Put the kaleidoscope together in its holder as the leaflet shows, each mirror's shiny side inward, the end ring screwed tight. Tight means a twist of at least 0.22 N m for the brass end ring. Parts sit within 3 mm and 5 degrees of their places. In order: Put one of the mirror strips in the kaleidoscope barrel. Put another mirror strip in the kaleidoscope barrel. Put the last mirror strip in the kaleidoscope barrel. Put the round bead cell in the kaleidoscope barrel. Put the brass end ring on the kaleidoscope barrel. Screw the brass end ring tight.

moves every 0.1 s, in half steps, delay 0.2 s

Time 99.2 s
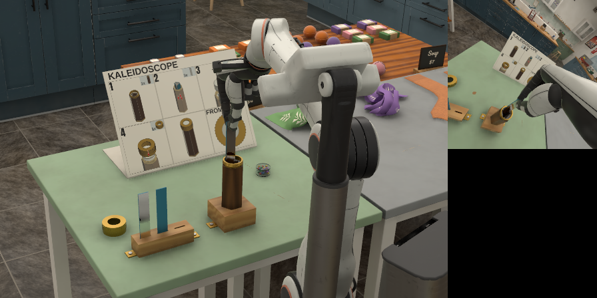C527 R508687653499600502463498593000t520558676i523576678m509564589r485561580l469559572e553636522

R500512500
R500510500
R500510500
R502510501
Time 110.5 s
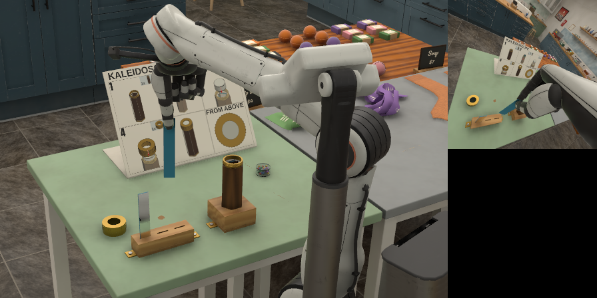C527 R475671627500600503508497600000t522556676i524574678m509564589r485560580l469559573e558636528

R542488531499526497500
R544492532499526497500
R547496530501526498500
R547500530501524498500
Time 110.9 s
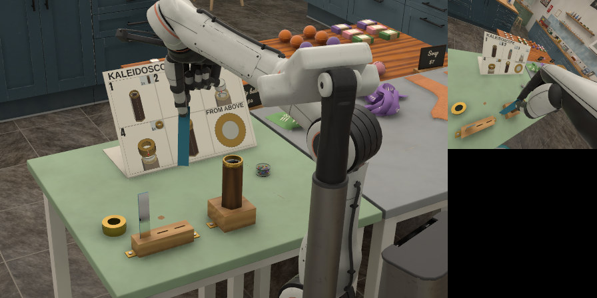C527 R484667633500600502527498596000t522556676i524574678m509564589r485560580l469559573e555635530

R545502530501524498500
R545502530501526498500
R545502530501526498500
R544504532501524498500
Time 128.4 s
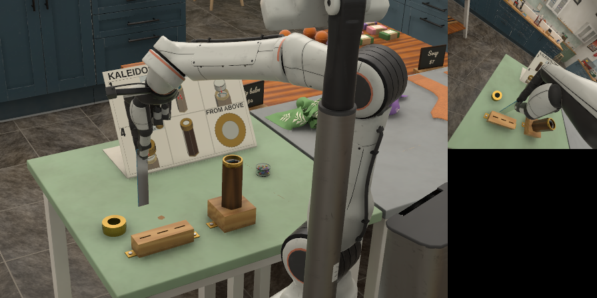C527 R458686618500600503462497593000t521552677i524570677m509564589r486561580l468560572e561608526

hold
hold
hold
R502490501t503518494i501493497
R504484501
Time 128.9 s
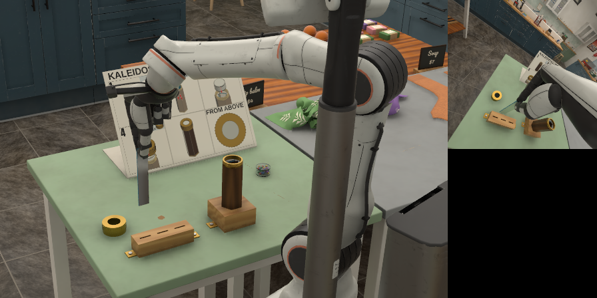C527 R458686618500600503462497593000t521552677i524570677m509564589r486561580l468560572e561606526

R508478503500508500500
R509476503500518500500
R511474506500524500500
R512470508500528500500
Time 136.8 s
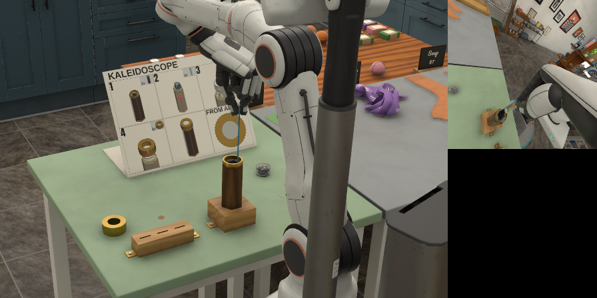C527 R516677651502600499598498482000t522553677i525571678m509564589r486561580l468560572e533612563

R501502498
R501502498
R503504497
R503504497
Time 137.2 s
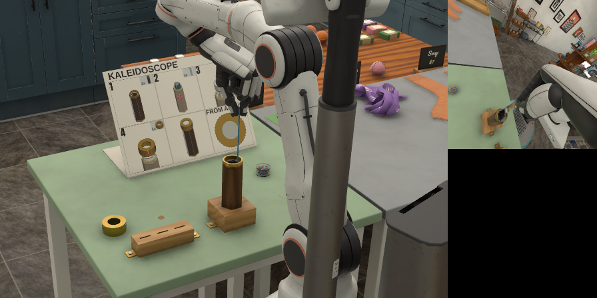C527 R516678651502600499598498482000t522553677i525571678m509564589r486561580l468560572e533612563

hold
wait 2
R501502498
R501504498
R501508498
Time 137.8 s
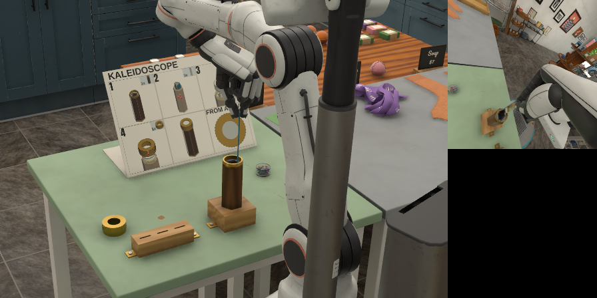C527 R516679650502600499598498482000t522553677i525571678m509564589r486561580l468560572e533612563

R501510498
R503510499
R503508499
R503510499
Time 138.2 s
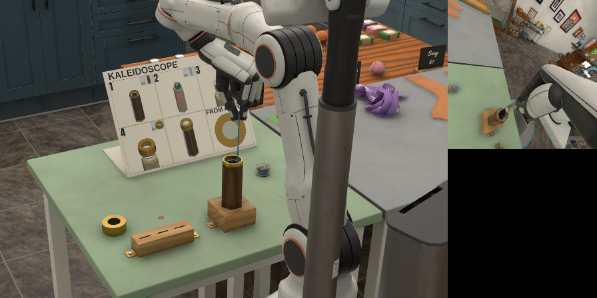C527 R516681650502600499598498482000t522553677i525571678m509564589r486561580l468560572e533612563

R501510498
R501510498
R503508499
R503508499
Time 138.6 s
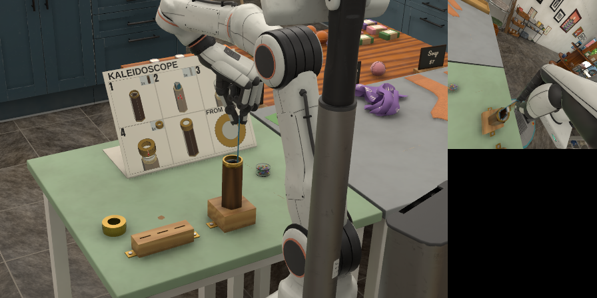C527 R516683650502600499598498482000t522553677i525571678m509564589r486561580l468560572e532612563

R501508498
R501510498
R501510498
R503510499
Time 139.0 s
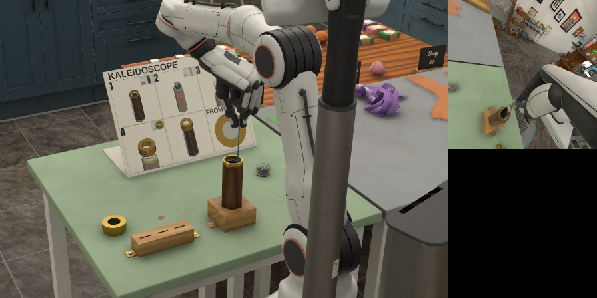C527 R516685650502600499598498482000t522553677i525571678m509564589r486561580l468560572e532612563

R502510501
R502508501
R501508498
R501510498
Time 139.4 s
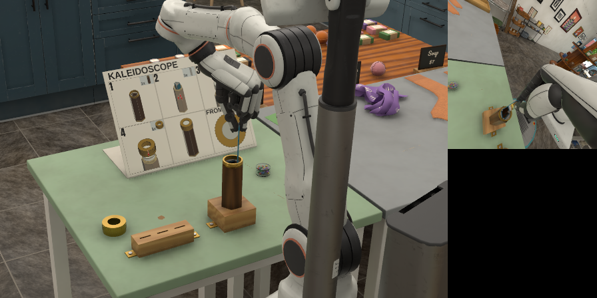C527 R516688651502600499598498482000t522553677i525571678m509564589r486561580l468560572e532612564

R503510499
R503510499
R501510496
R501510498
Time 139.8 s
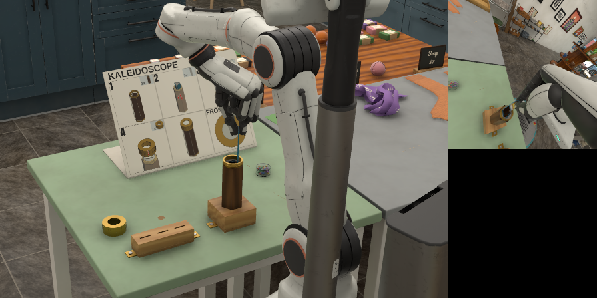C527 R516691651502600499598498482000t522553677i525571678m509564589r486561580l468560572e532612564

R501510498
R501510498
R501508498
R503508499
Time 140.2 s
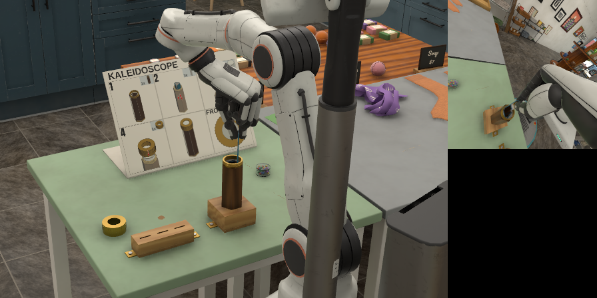C527 R516693651502600499598498482000t522553677i525571678m509564589r486561580l468560572e532613564

R503510499
R501510498
R501510498
R503510499
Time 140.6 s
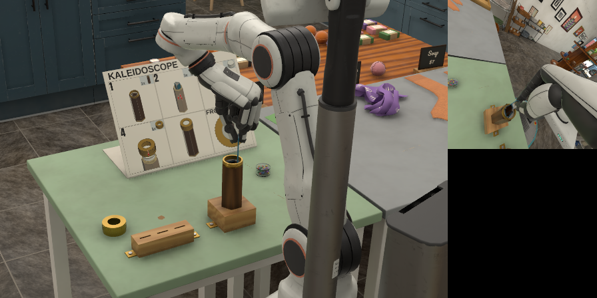C527 R516696651502600499598498482000t522553677i525571678m509564589r486561580l468560572e531613565

R503510499
R501510498
R501510498
R503510499
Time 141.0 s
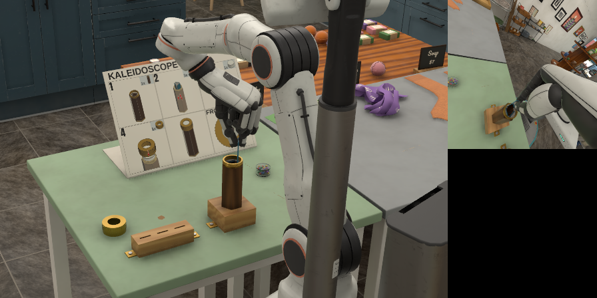C527 R516698651502600499598498482000t522553677i525571678m509564589r486561580l468560572e531613565

R503508499
R501508498
R501510498
R503510499
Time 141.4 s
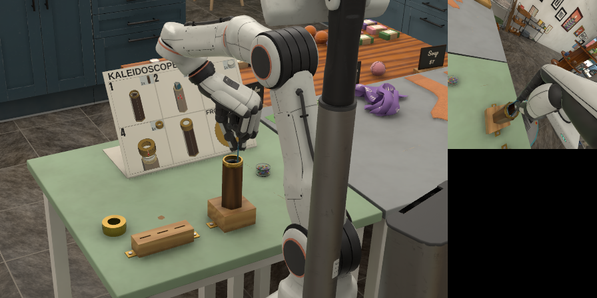C527 R516701651502600499598498482000t522553677i525571678m509564589r486561580l468560572e531613566

R503508499
R503508499
R501510498
R501510498
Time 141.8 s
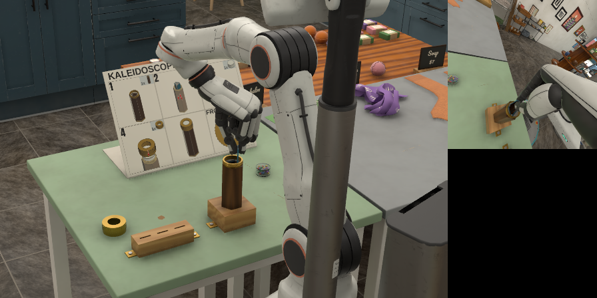C527 R516703651502600499598498482000t522553677i525571678m509564589r486561580l468560572e531614566

R503508499
R503506499
hold
R501500498
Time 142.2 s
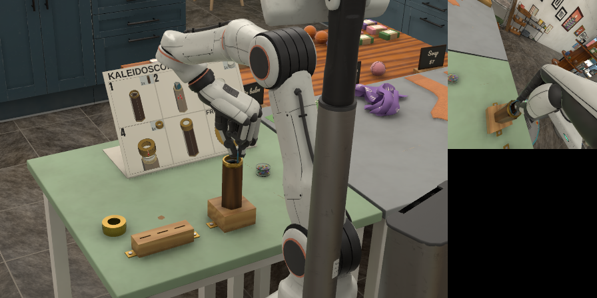C527 R516706651502600499598498482000t522553677i525571678m509564589r486561580l468560572e530614567

hold
hold
Rt503515495i500493497
Rt501506498i500498499
Rt500499500i500501500
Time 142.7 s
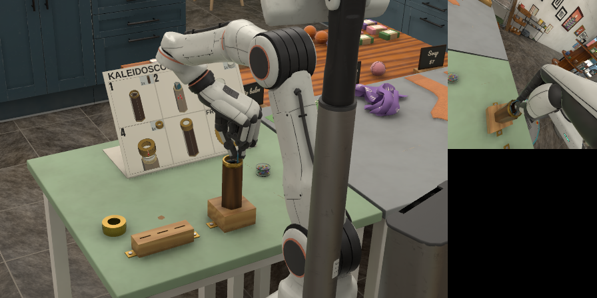C527 R516706651502600499598498482000t522553677i525571678m509564589r486561580l468560572e530614567

Rt500499500i500502501
Rt500499500i500503501
Rt501499499i500504501
Rt501496499i500507501m500500502r500499501l500499501
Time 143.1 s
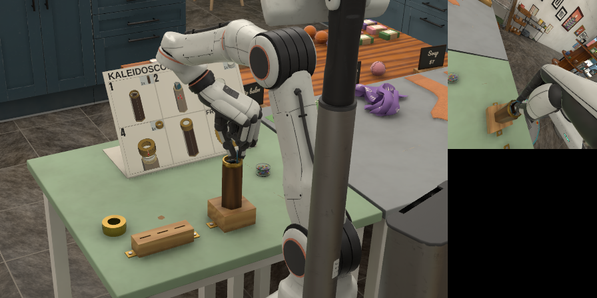C527 R516706651502600499598498482000t521550677i525572678m509564589r486561580l468560572e530614567

Rt500492500i497517500m500499508r500499502l501497504
Ri497520499m500499508r500497509l502496506
Rt500498500i498511498m500500509r500498506l501499505
Rt500503500i500501500m500501505r500499504l500499503
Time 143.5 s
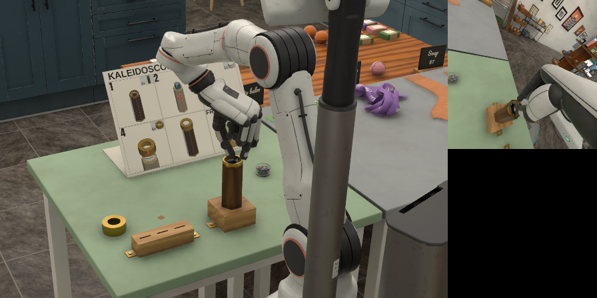C527 R516706651502600499598498482007t522544676i523581679m509563595r486560582l469557575e530614567

Rt500505500i500496501m500500503r500500503l500500502
Rm499500503l501500502
Rr500500503l501500502
Rm500500502r500500503l501500502
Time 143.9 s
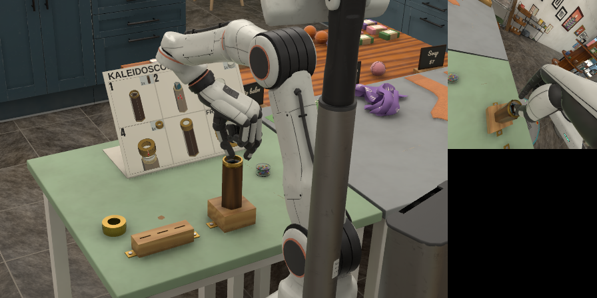C527 R516706651502600499598498482007t522546677i523586678m509563601r486558589l469556580e530614567

Rm500499502r500500503l500500502
R502492501r500500503l500500503
R502482501
R504472506m500500501
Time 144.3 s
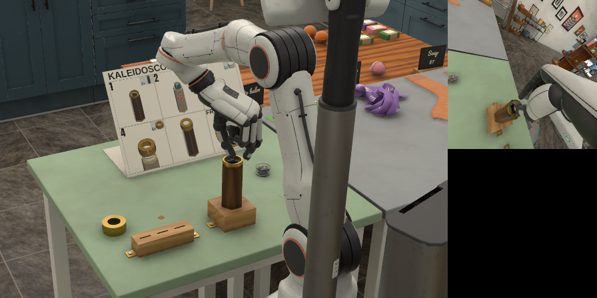C527 R516706651502600499598498482005t522547677i523585678m509562604r486558592l469556582e530614567

R506468513498496499500
R508470526498486499500r500499500
R511474537499476502500i500501500
R513480542499470502500
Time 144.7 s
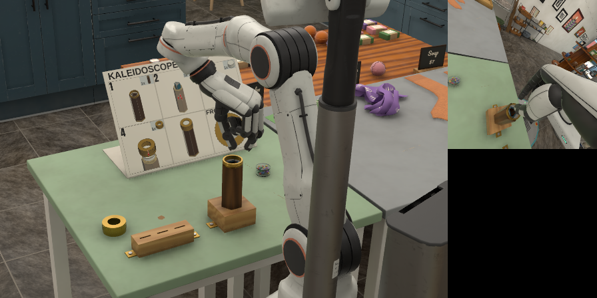C527 R517700653502600498599498485005t522547677i523585678m509562605r486558594l469556584e531614567

R514486545502468501500t499498500i499502500
R514494545502470501500t500496500i499504500
R514498545502470501500t500498500i500502500
R514502545502468501500t500494500i499506500
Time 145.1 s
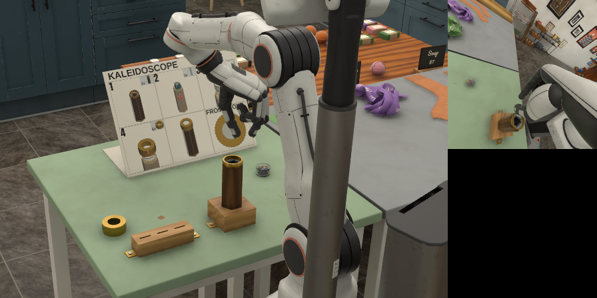C527 R519697662501600497600499505006t522547677i522586678m509562606r486557594l469556584e532613567

R515504543502468501500t500499500i499502500
R515508543503470503500t500494500i499507500
R514510545503470503500t500499500i500502500
R513512542502470501500t500494500i500507500
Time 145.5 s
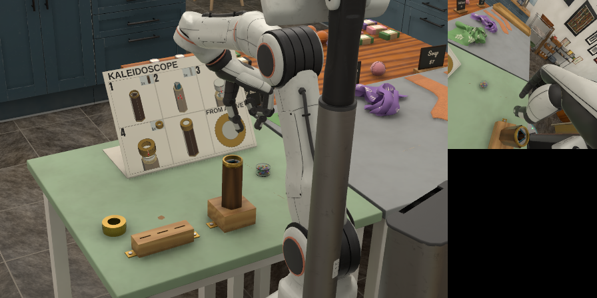C527 R522698674502600497595500531013t521542677i522590678m509562606r486557594l469556584e534613567

R512516540502468501500t500499500i500501500
R514520541503468503500t500494500i499506500
R516520541503470503500t500499500i499501500
R516524539504470501500t500494500i499507500
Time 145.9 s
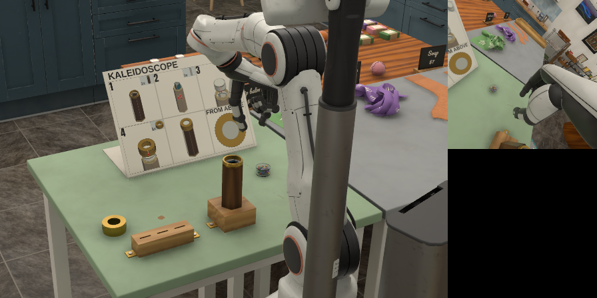C527 R524701682502600496587501550020t521538677i522595678m509562606r486557594l469556584e536613568

R515526537504470501500t500491500i500509500
R515528537503470503500
R516530535501470503500
R514532532501470503500
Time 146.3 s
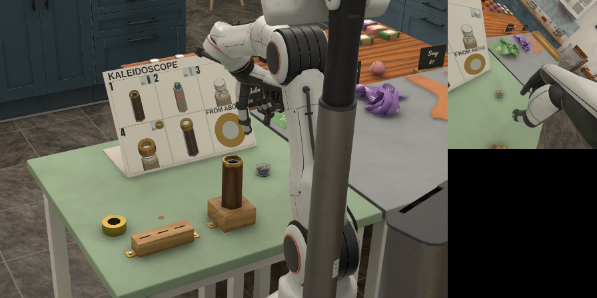C527 R528707693501600497570501571032t521530677i521604678m509562606r486557594l469556584e538614570

R513532532503470503500
R513534532503468503500
R511536531503468503500
R511536529503470503500
